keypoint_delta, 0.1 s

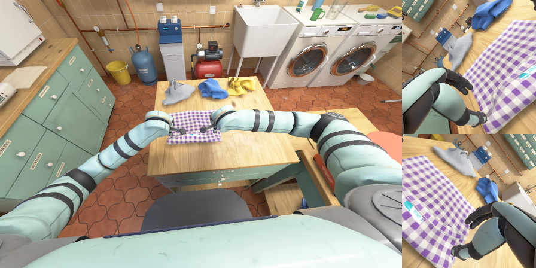R 63 523 370, 0 100 0, -10 0 99, 45, tips 13 11 105, 18 68 106, 3 68 105. L -133 522 348, 0 100 -1, 10 -1 -99, 46, tips 12 -10 105, 18 -69 105, 3 -69 105. Base. Head -6 54. Camera 1425, 1 85 53, 100 -1 0

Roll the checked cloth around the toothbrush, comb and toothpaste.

R502498477501507504497492540t500489500i500510500m500510500 L501496479500506502497492539t501510500i500490500m500490500
